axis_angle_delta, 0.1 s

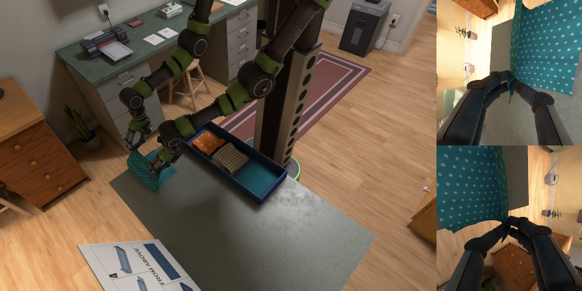R 678 -174 83, 63 11 -77, 77 2 63, 0, tips 0 -7 147, 12 5 147, -12 4 148. L 672 -1 83, 61 -29 -74, -77 -2 -63, 0, tips 0 6 146, 12 -5 148, -12 -5 147. Base. Camera 848 657 950, -39 -51 -77, -74 67 -7

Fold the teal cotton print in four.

right position: -1.7 -0.1 -1.1; rotation: -0.10 -1.00 -0.01 2.6; thumb: 0.0 1.2 -0.5; index: 0.0 -0.9 -0.4; middle: 0.0 -1.0 -0.4
left position: -1.7 -0.1 -1.1; rotation: -0.09 -1.00 -0.01 2.6; gripper: 0.1; thumb: 0.0 -1.0 -0.5; index: 0.0 0.9 -0.5; middle: 0.0 0.8 -0.4
base: 0.0 0.0 0.0
